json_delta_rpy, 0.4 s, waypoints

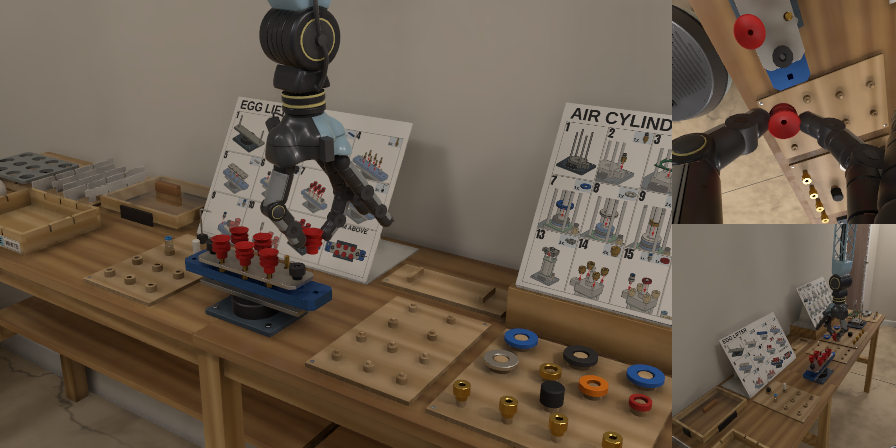R 580 -135 967, 4 -2 -100, 89 -45 5, 24, tips 0 -25 176, 30 109 170, 0 23 178, -30 109 170. Base. Camera -279 -722 1381, 79 50 -36, 53 -85 -1

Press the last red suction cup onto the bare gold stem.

{"arm": {"position": {"x": 36.6, "y": 66.7, "z": -1.6}, "rotation": {"roll": 0.1, "pitch": 0.2, "yaw": -20.3}, "grip": 0.06, "thumb": {"thumb_x": 0.0, "thumb_y": 11.0, "thumb_z": -3.7}, "index": {"index_x": 0.0, "index_y": 0.3, "index_z": -0.1}, "middle": {"middle_x": 0.0, "middle_y": -17.8, "middle_z": -6.0}, "ring": {"ring_x": 0.0, "ring_y": 0.8, "ring_z": -0.5}}, "base": {"forward": -0.1, "left": 0.0, "turn_left": 0.0}}
